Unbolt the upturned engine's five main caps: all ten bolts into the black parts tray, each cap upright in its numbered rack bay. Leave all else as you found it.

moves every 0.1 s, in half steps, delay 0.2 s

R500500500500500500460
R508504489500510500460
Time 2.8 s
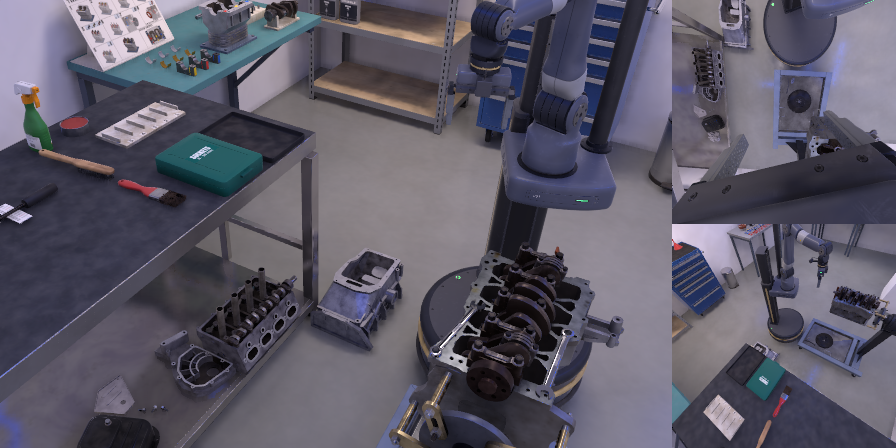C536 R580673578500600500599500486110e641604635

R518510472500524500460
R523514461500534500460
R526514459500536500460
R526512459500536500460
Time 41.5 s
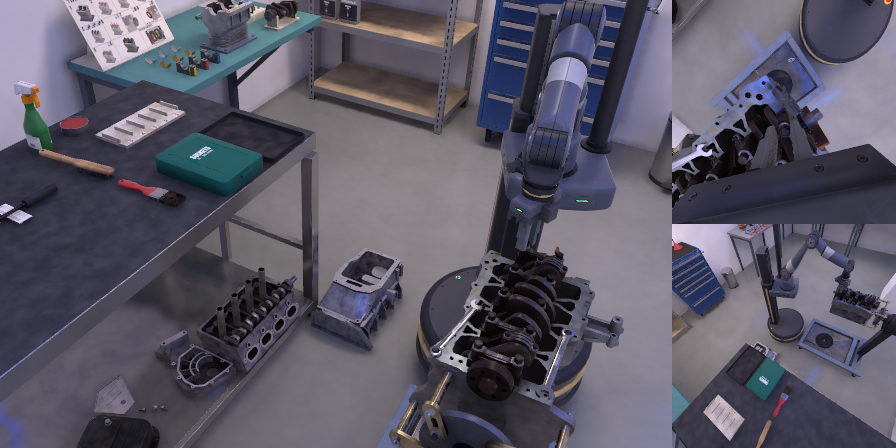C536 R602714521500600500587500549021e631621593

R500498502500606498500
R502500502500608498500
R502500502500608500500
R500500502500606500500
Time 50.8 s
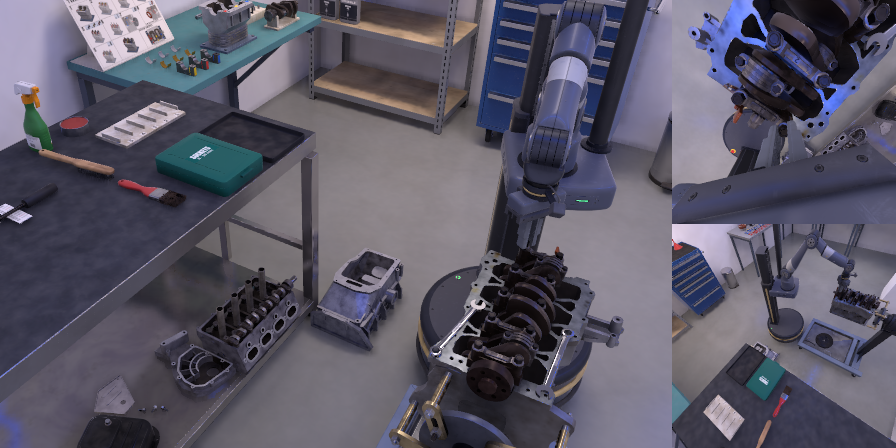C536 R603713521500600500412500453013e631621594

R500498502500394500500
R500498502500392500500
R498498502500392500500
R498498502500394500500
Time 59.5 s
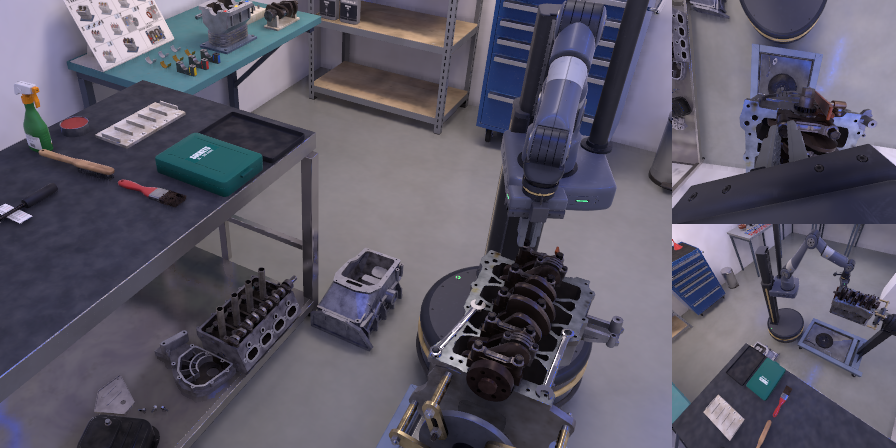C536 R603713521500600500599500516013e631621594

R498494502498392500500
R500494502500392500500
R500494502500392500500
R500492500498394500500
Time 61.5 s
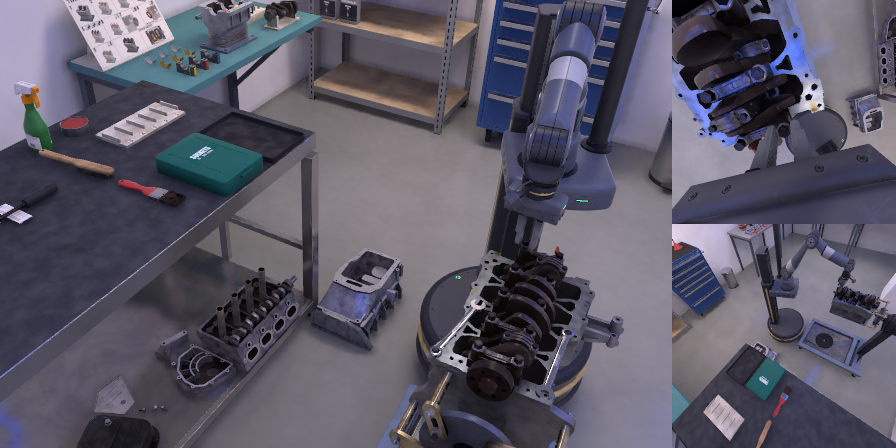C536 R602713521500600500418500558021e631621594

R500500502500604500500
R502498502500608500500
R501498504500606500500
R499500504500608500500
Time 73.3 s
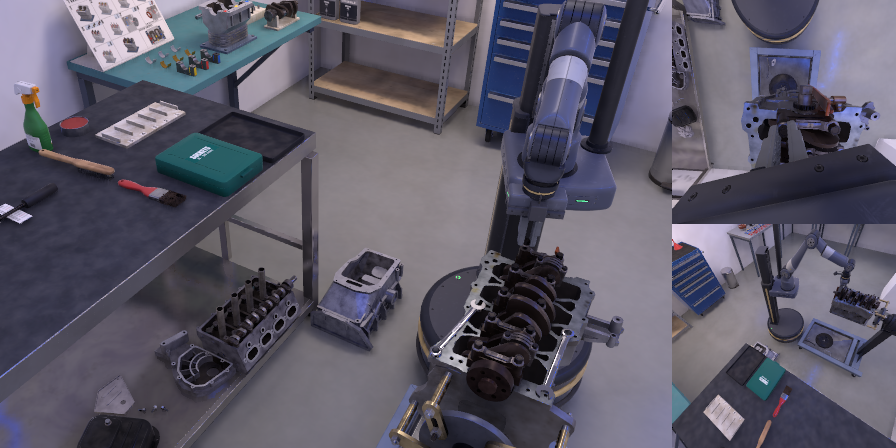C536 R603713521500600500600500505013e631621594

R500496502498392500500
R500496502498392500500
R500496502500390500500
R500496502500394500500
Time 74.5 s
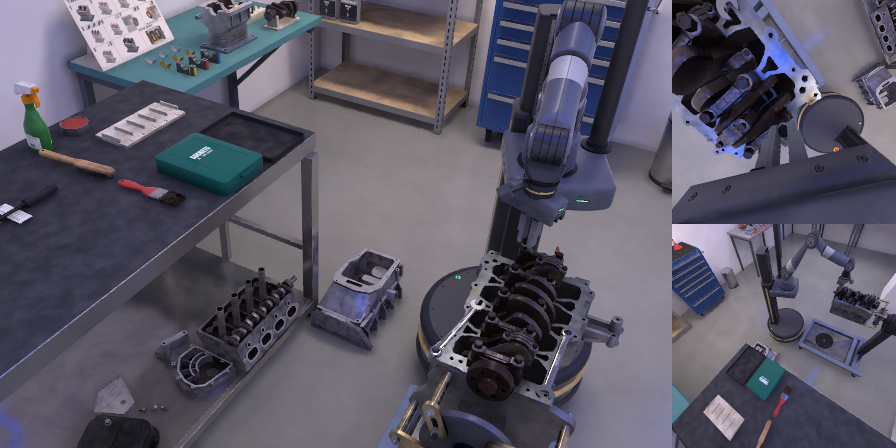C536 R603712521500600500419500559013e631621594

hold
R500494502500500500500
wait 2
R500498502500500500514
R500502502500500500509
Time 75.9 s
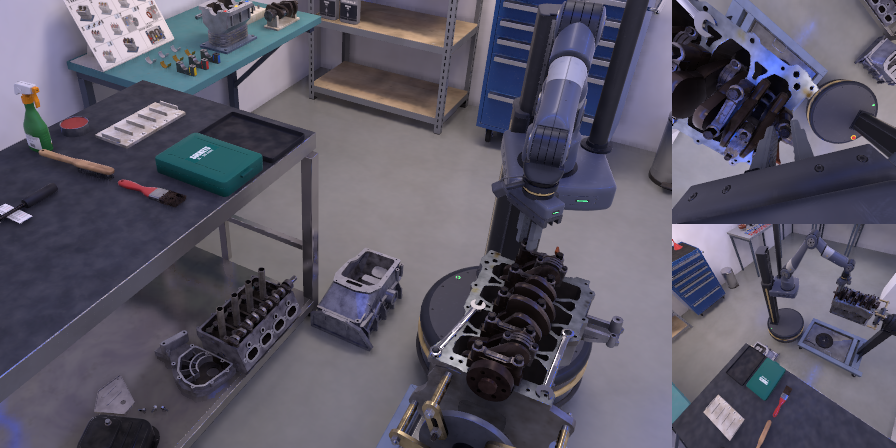C536 R603713521501600500474500597022e631621594

R500498500502608500500
R500498502502608500500
R502500502500608500500
R502500502500608500500
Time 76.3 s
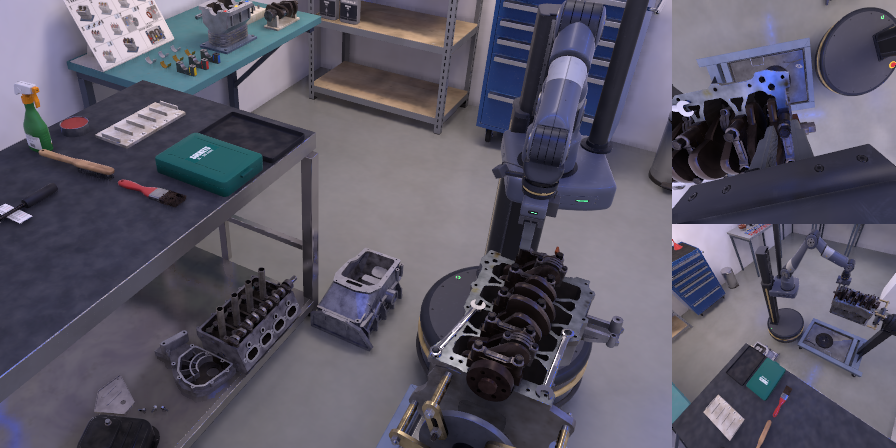C536 R603713521500600500553499585022e631621594

R500500500500606500500
R500498500500608500500
R500498502500608500500
R500498502500608500500
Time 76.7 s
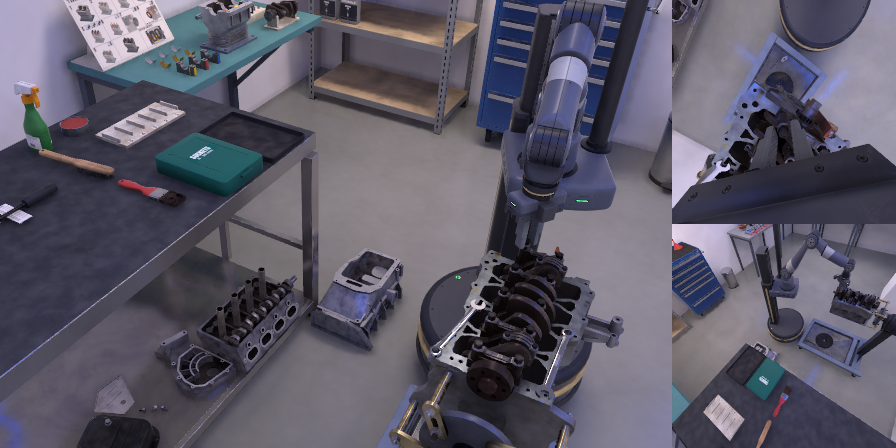C536 R603713521500600500598500521022e631621594

R500498502500606500500
R500498502500608500500
R500498502500606500500
R500498502500608500500
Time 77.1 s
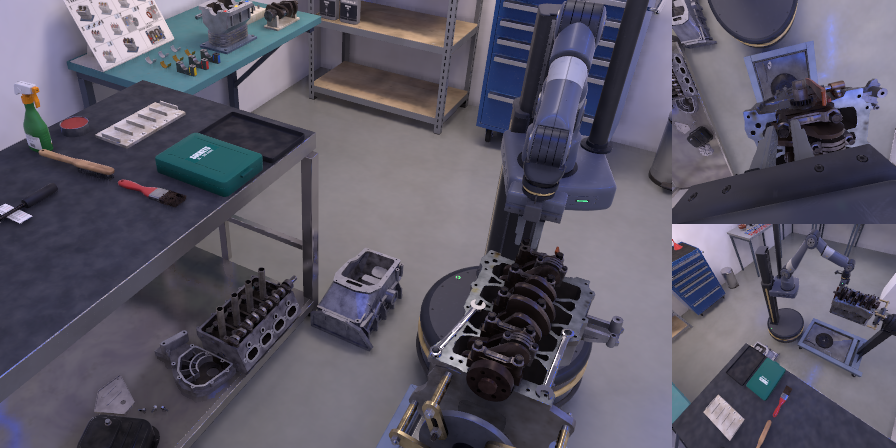C536 R603713521500600500577500436022e631621594

R500500502500608500500
R499500504500608500500
R499498504500608500500
R500496502500606500500
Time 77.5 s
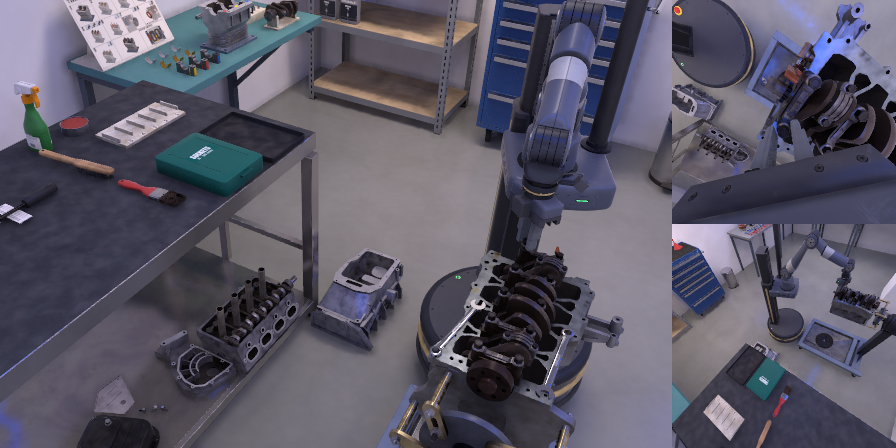C536 R603713521500600500516500401022e631621594

R500498502500608500500
R500498502500608500500
R500498502500608500500
R500498502500600500500
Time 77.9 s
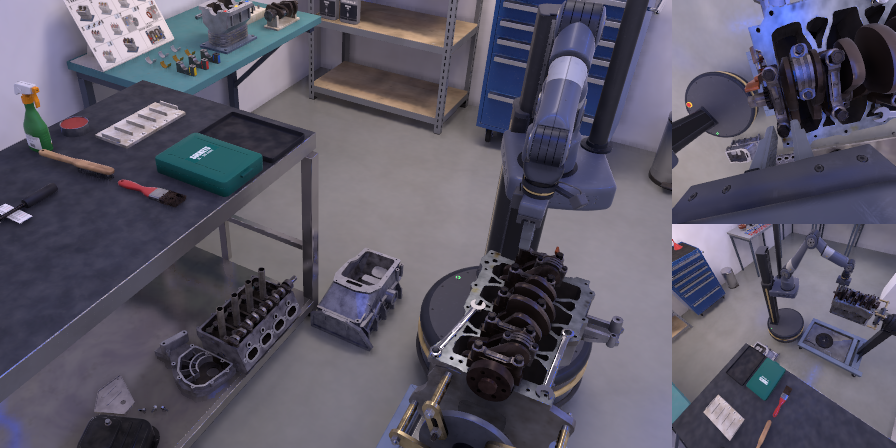C536 R602713521500600500441501420022e631621594

R500500502500562500500
hold
hold
R500498502500500500478
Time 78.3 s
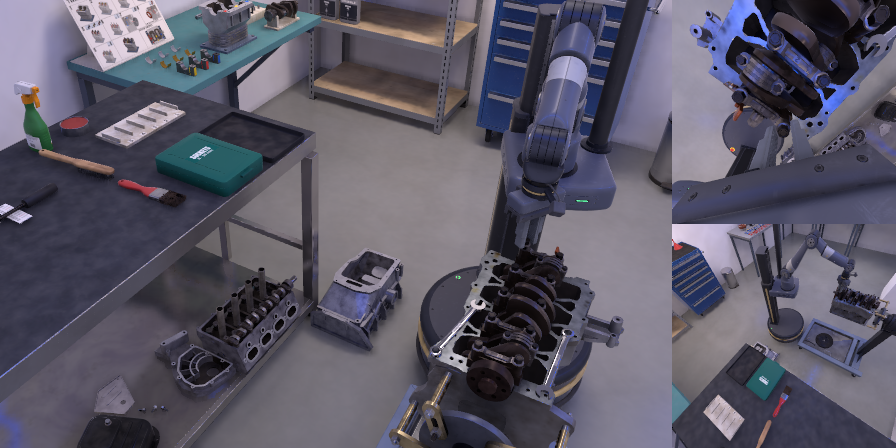C536 R602713521501600500410501456022e631621594

hold
hold
hold
hold
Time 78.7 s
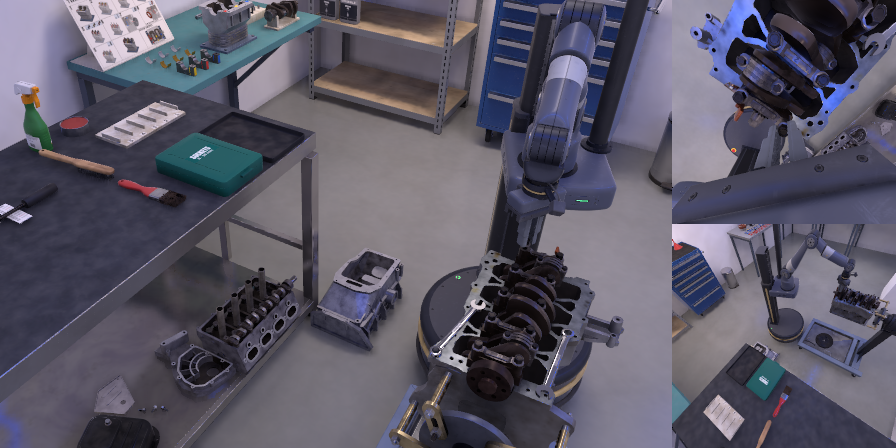C536 R603712521501600500410501456013e631621594

hold
R500502500500454500500
R500502500500410500500
R500502500498392500500
R500500500498392500500
R500500500500390500500
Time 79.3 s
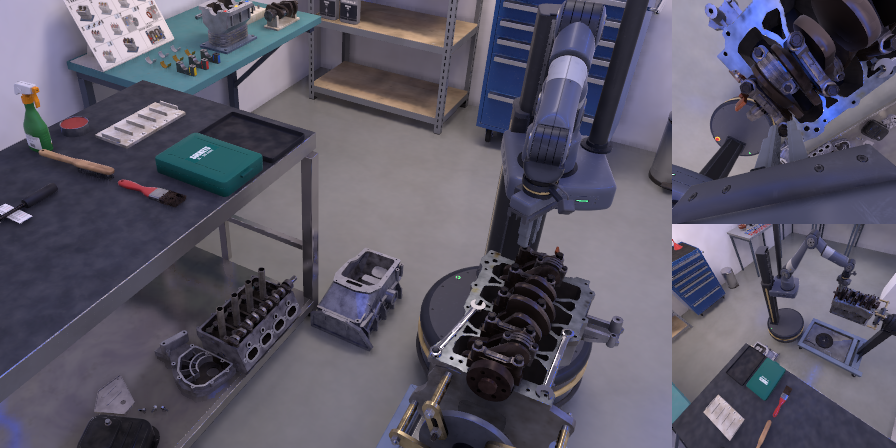C536 R603712521500600500435501424013e631621594

R500500500500390500500
R500500502498390500500
R500500502498392500500
R500500502500392500500
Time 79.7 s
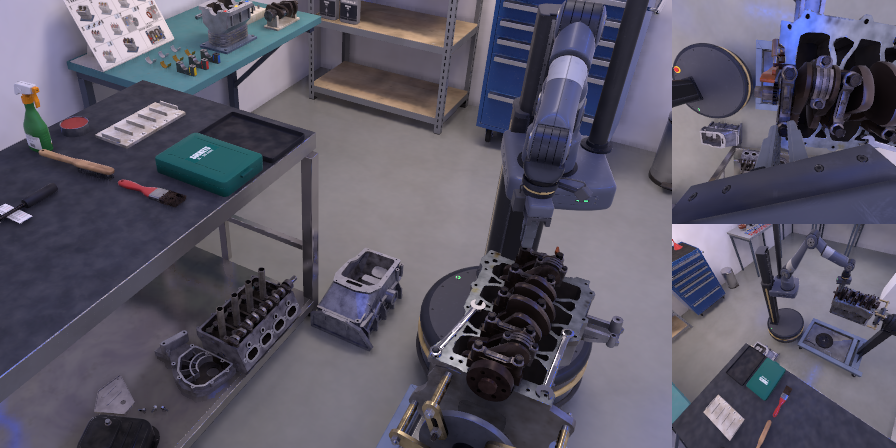C536 R603712521500600500521500402013e631621594

R500498502500392500500
R500498502500394500500
R500498502500392500500
R500498502500392500500
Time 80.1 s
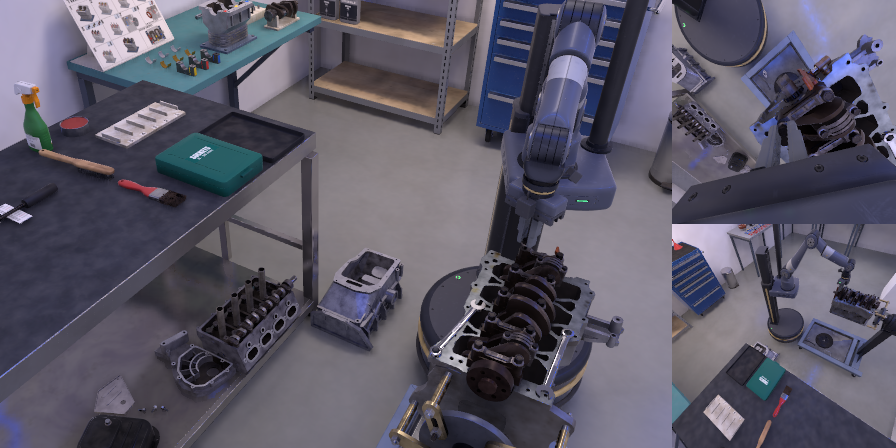C536 R603712521500600500579500439013e631621594

R500498502500394500500
R500498502500392500500
R500498502500392500500
R500496502500392500500
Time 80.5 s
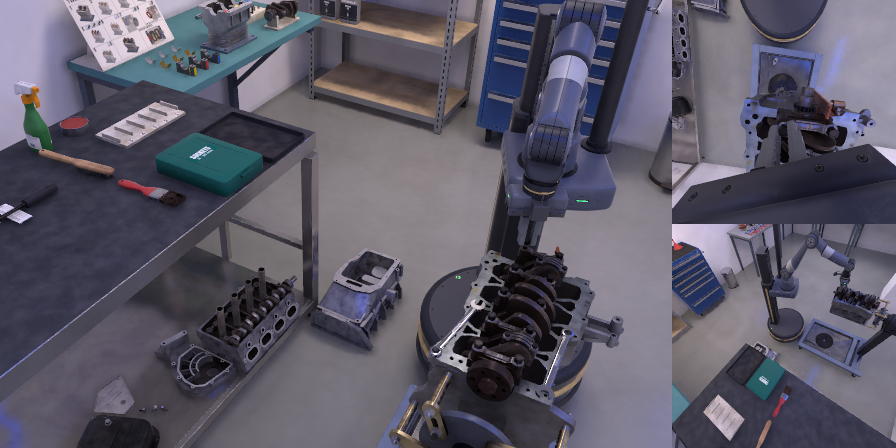C536 R603712521500600500599500515013e631621594

R500496502498392500500
R500496502498392500500
R498494502500394500500
R498494502500392500500
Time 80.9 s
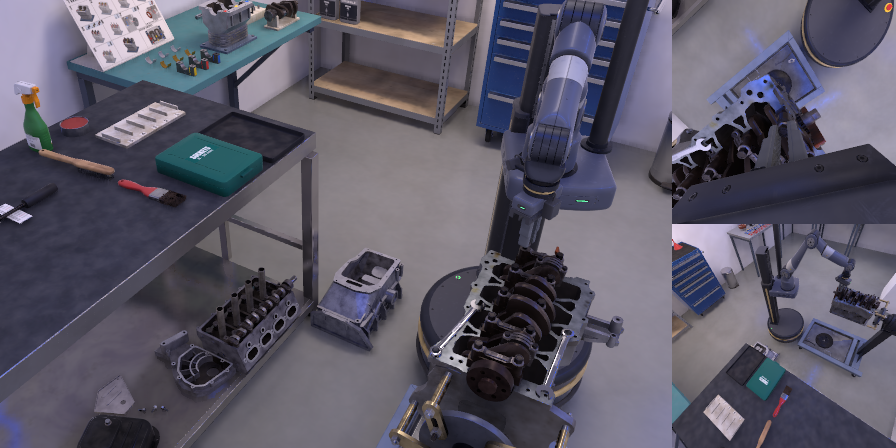C536 R603712521500600500558500582013e631621594

R498494502500390500500
R498494502500394500500
R498494502498394500500
R498494502498392500500
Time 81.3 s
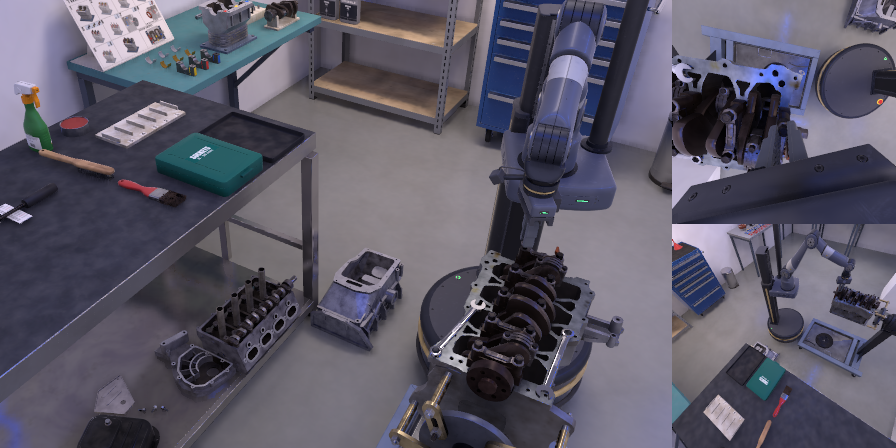C536 R603712521500600501480500598013e631621594

R498492502500400500500
R498492500500436500500
R498492500498478500500
hold
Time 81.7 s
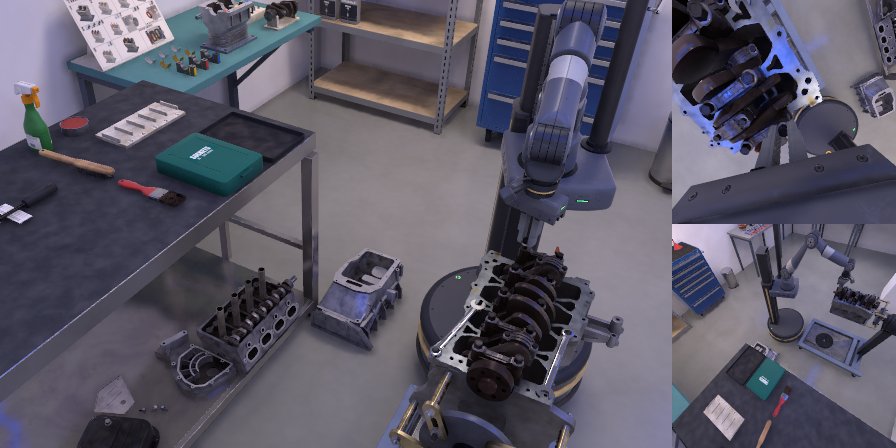C536 R603712521500600501419500559013e631621594

hold
R498498500498502500514
R498502502498502500509
hold
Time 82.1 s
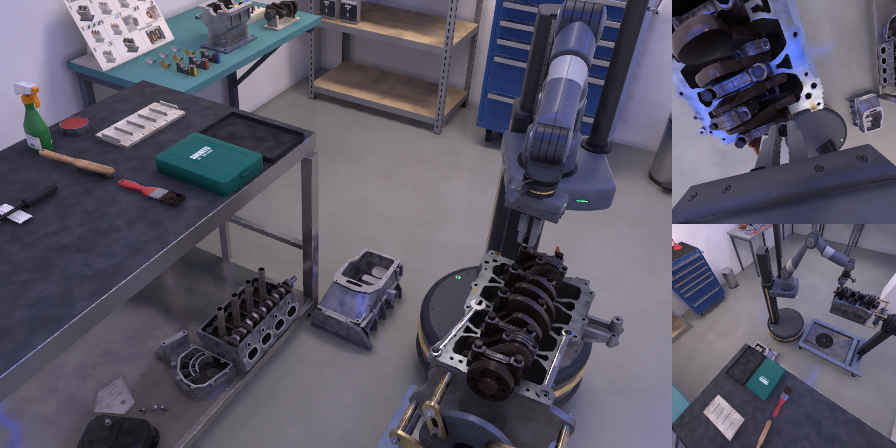C536 R603712521500600500417500556016e631621594

R500502502500508500500
R500500502500544500500
R502498502500584500500
R502498502500606500500
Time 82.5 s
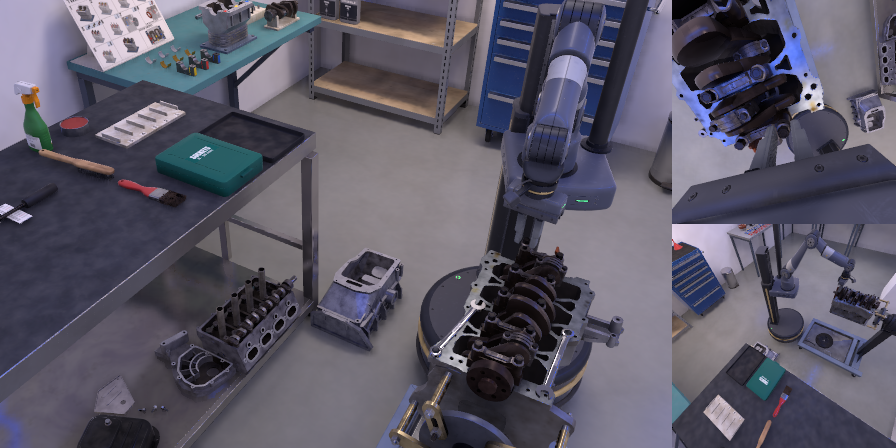C536 R602713521501600500420500561022e631621594

R502500502502610500500
R500500502502608500500
R500498502500608500500
R500498502500608500500
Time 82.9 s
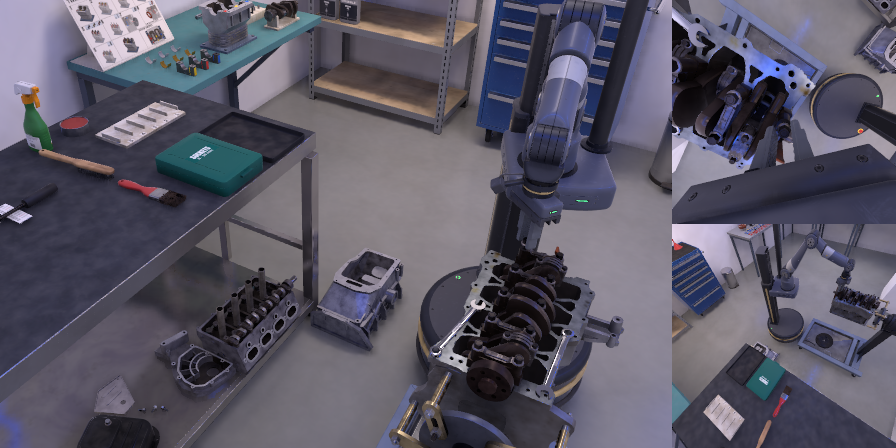C536 R603713521500600500485500599022e631621594

R500498502500608500500
R500500502500608500500
R500498502500608500500
R500498502500608500500
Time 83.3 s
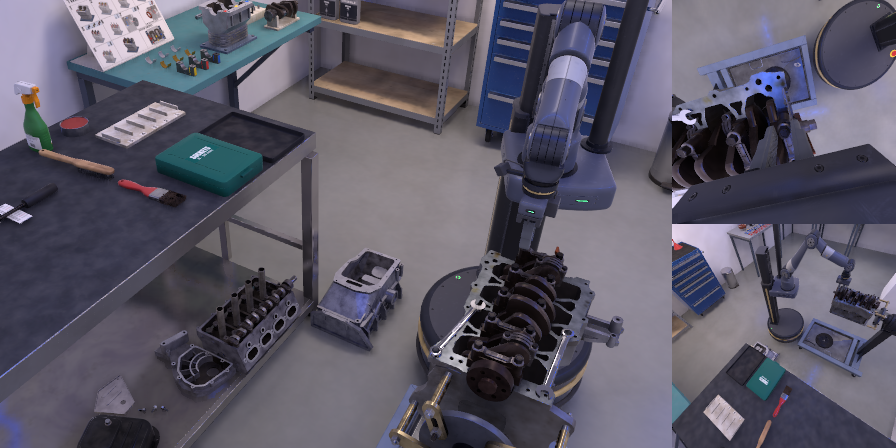C536 R603713521500600500561500579022e631621594

R500498502500608500500
R500500502500608500500
R500498502500608500500
R500498502500606500500
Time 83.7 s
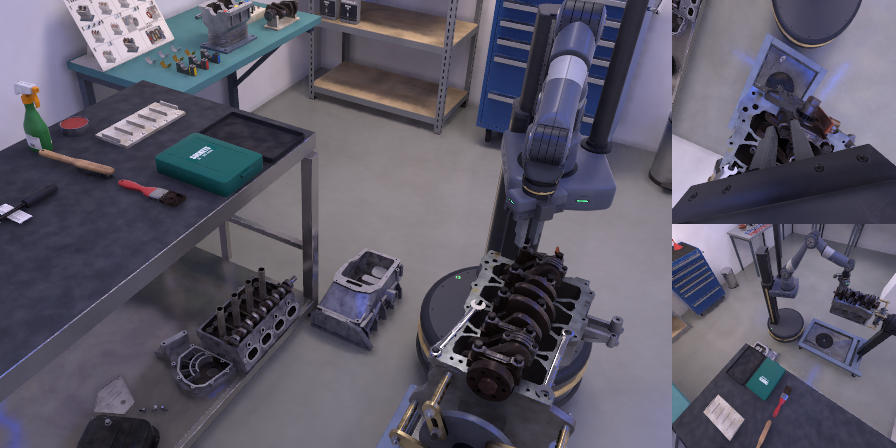C536 R603713521500600500599500511022e631621594

R500498502500608500500
R500498502500608500500
R502498500500608500500
R502498500500606500500
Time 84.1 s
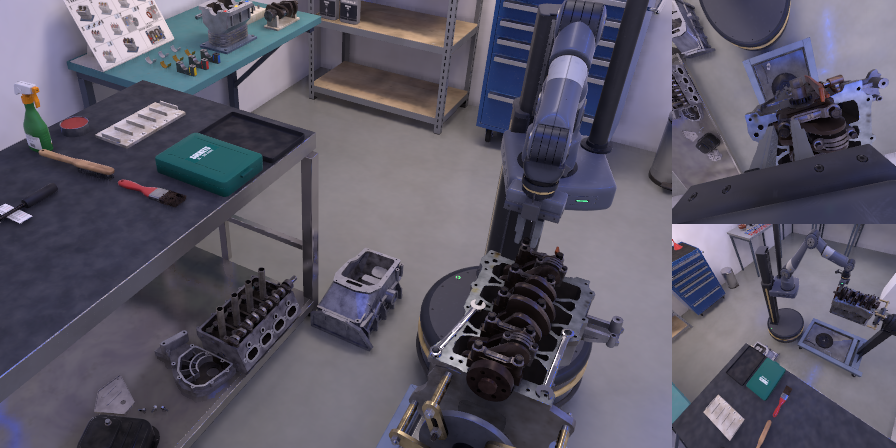C536 R602712521500600500570500428022e631621594

R500498502500608500500
R500498502500608500500
R500498502500608500500
R500500502500608500500
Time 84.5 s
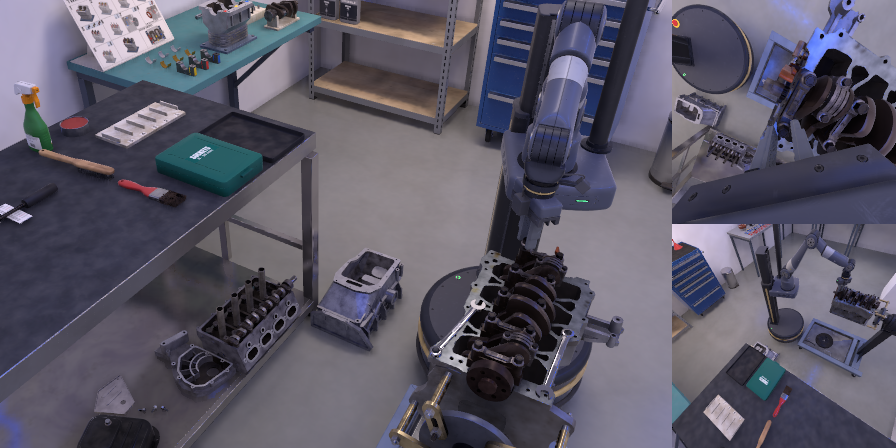C536 R603712521500600500507500400022e631621594

R500500502498608500500
R500498502498606500500
R500498502500600500500
R500498502500564500500
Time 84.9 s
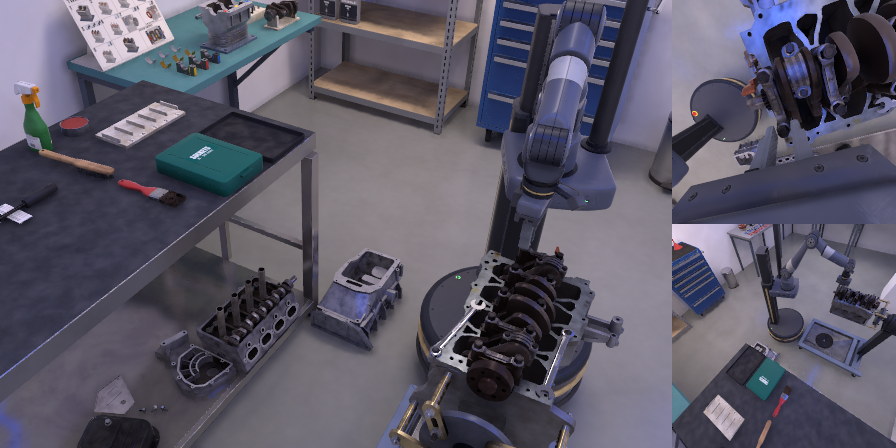C536 R603713521500600500433500426022e631621594

R502498502500522500500
R502498502500504500500
R500500502500500500478
hold
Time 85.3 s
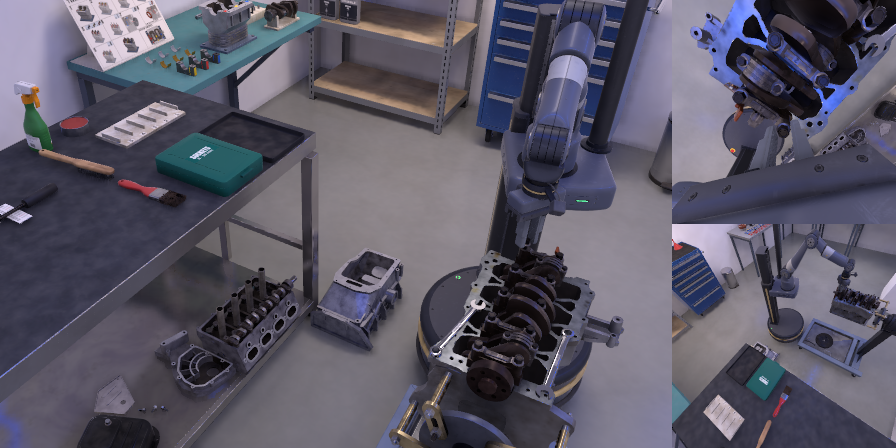C536 R603712521500600500410500456022e631621594

hold
hold
hold
hold
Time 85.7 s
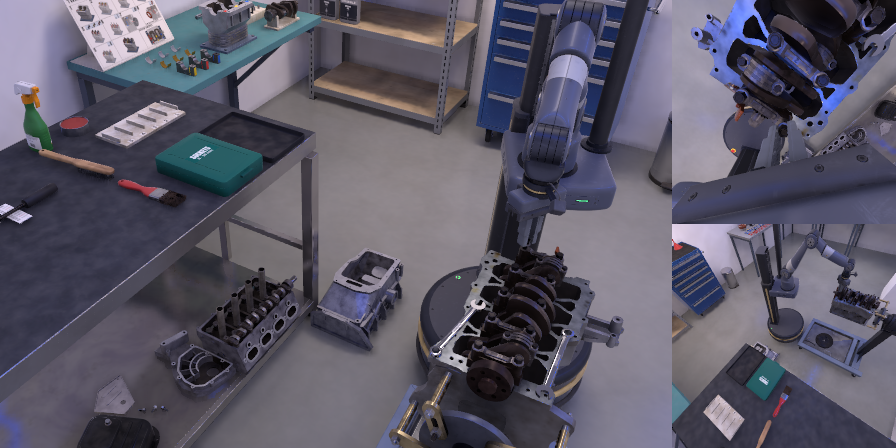C536 R603712521500600500410500456013e631621594

R500502502500456500500
R500502502500410500500
R500502502500390500500
R500500502500392500500
R500500502500392500500
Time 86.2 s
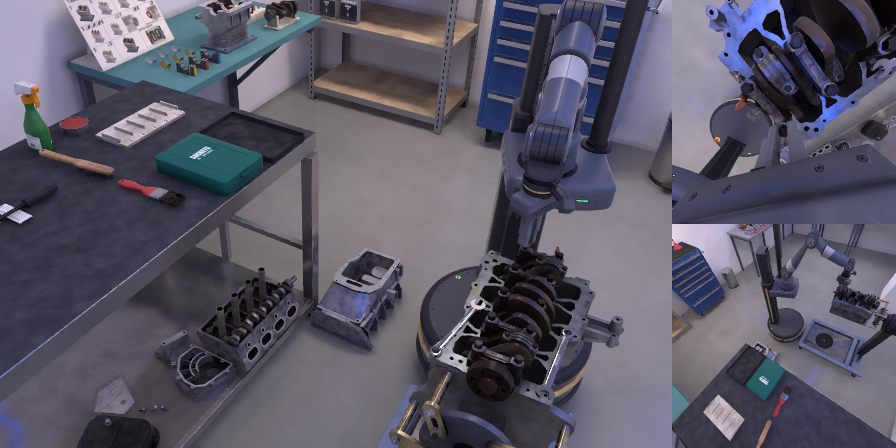C536 R603712521500600500436500423013e631621594

R500500502500390500500
R500498502500392500500
R500498500500392500500
R500498500500392500500
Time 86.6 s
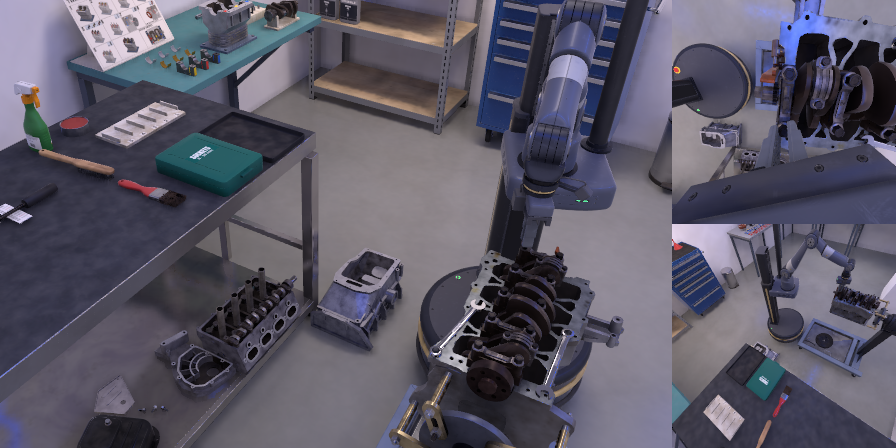C536 R603712521500600500511500401013e631621594

R500498500498394500500
R500498500498392500500
R500496500500392500500
R500496500500394500500
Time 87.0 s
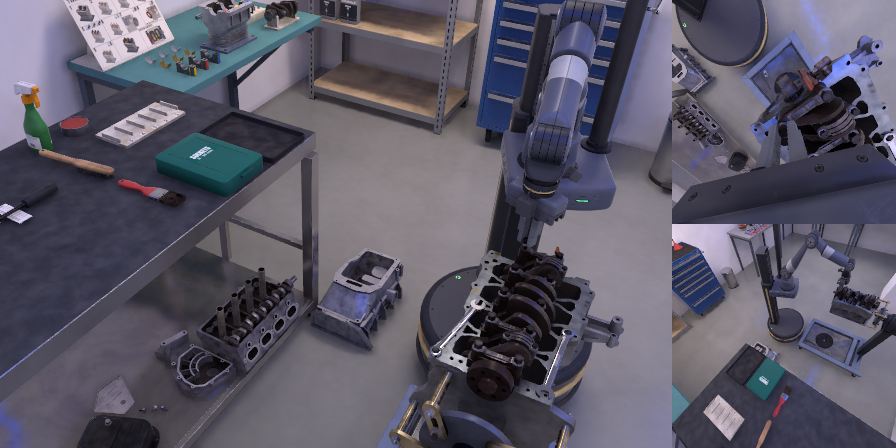C536 R603712521500600500580500439013e631621594

R500496500498392500500
R500496502498392500500
R500494502500392500500
R500494502500392500500
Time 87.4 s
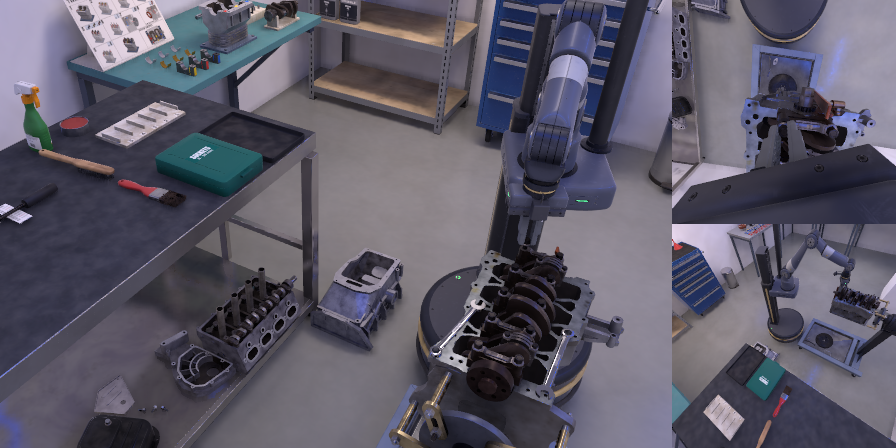C536 R603712521500600500599500515013e631621594

R500494502498390500500
R500494502498394500500
R500494502500392500500
R500494502500390500500
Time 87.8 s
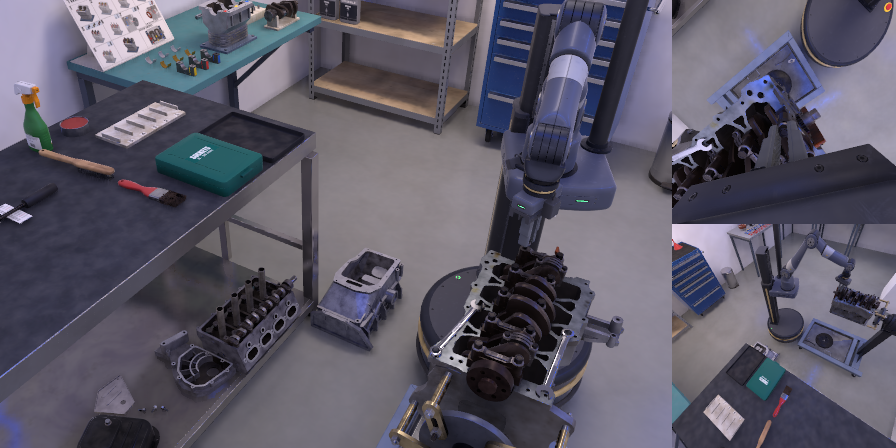C536 R603712521500600500558500582013e631621594

R500494502500392500500
R500494502500392500500
R500492502500392500500
R500492502500394500500
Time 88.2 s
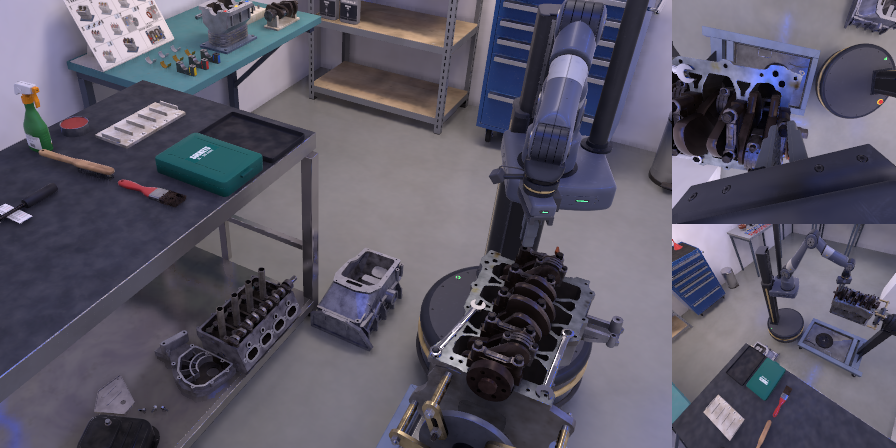C536 R603712521500600500481500598013e631621594

R500492502500400500500
R500492502500436500500
R500492502500476500500
hold
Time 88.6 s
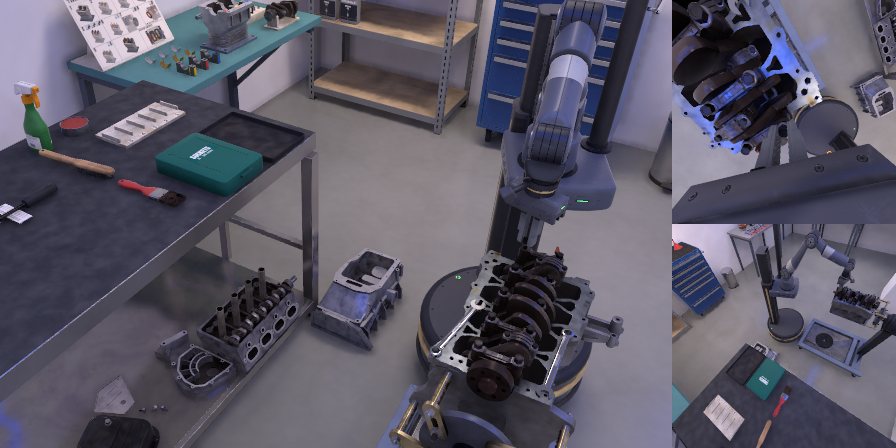C536 R603712521500600500418500557013e631621594

hold
R500496502500500500514
R500500502500500500509
hold
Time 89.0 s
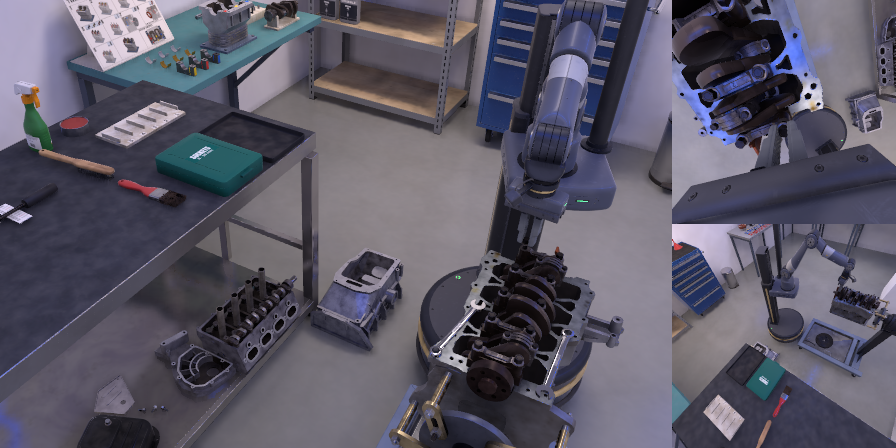C536 R603712521500600500417500556013e631621594

R500504502500508498500
R502502502500546498500
R502500502500586500500
R500500502500604500500
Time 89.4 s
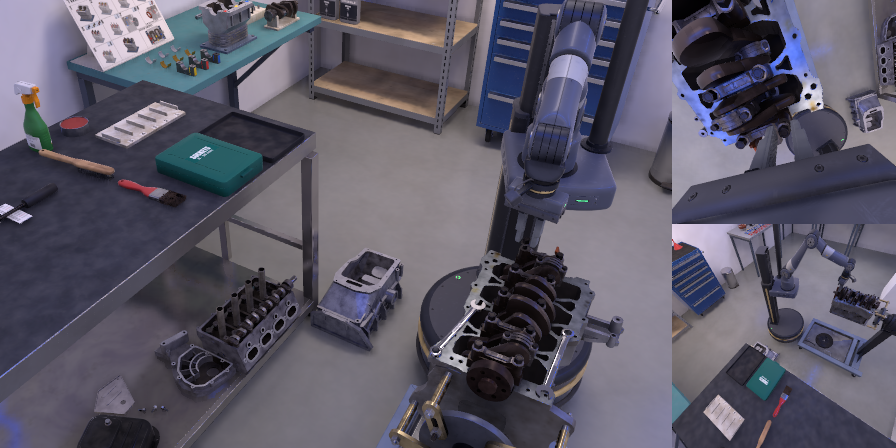C536 R602712521500600500421500561022e631621594

R500498502500608500500
R500498502500608500500
R500498502500608500500
R499500504500608500500
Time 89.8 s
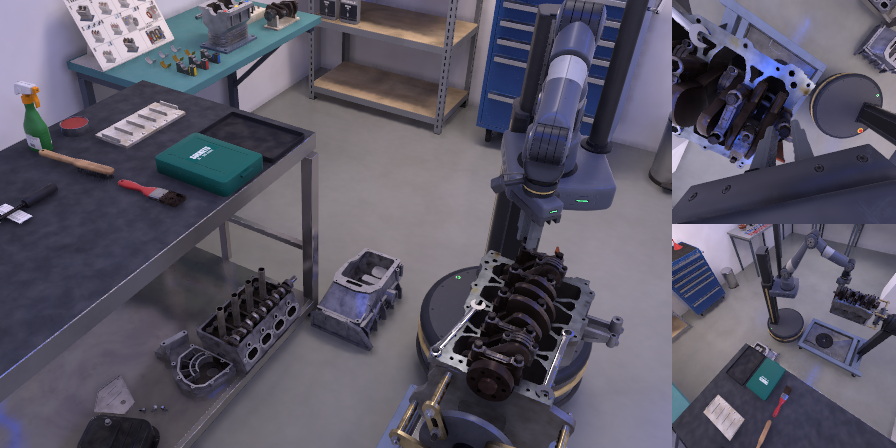C536 R603712521500600500485500599022e631621594

R499500504502606500500
R500498502502606500500
R500498500500606500500
R500498502500608500500
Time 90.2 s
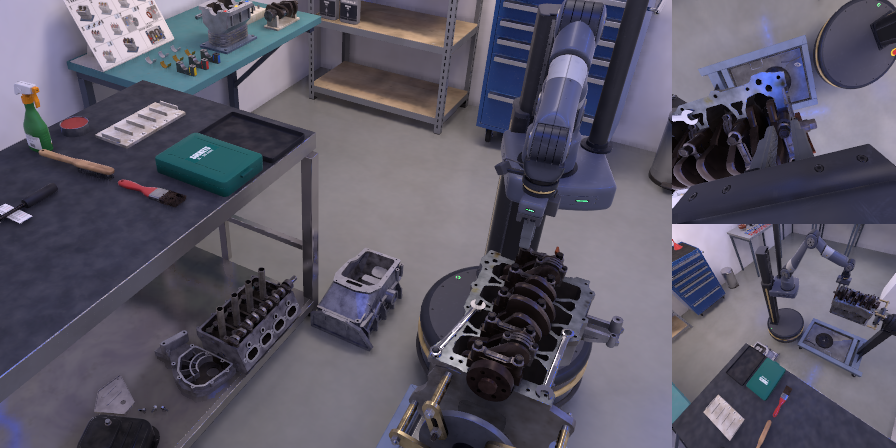C536 R603712522500600500561500579022e631621594

R500500502500608500500
R500500502500608500500
R500498502500608500500
R500498502500606500500
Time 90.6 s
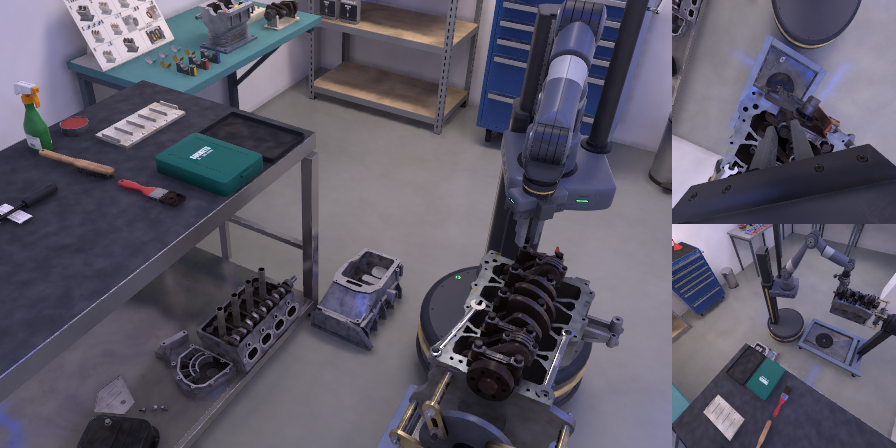C536 R603712521500600500600500501022e631621594

R500498502500608500500
R500498502500606500500
R500498502500608500500
R500500502500608500500
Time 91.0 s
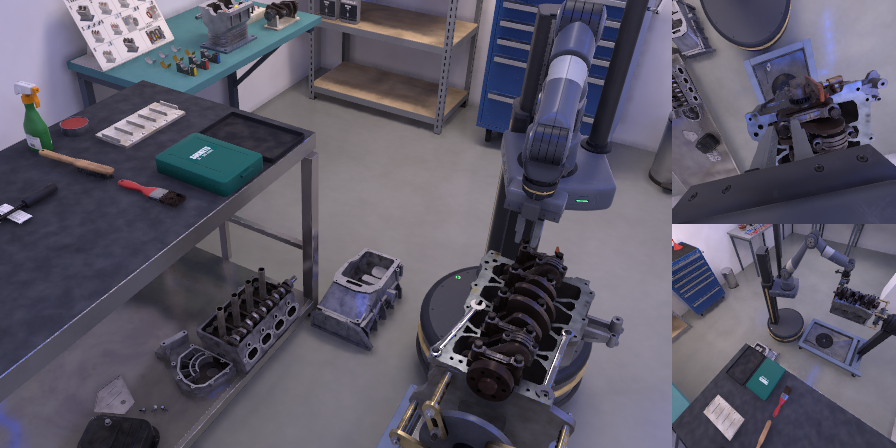C536 R603712521500600500577500436022e631621594

R502500502500608500500
R502498502500608500500
R500498500500608500500
R500498500500608500500
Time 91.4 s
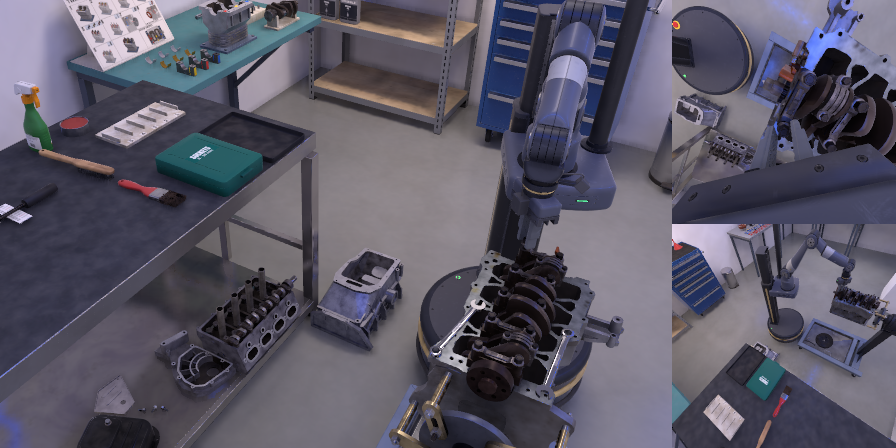C536 R603712521500600500507500400022e631621594

R500498502500608500500
R502498502500608500500
R502498502500600500500
R500500502500562502500
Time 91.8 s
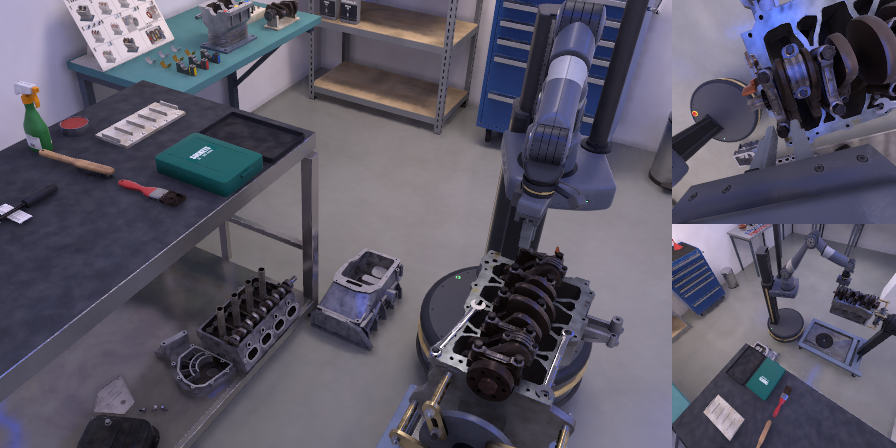C536 R603712521501600500433501426022e631621594

hold
R500498502500504500500
R500498502500500500478
hold
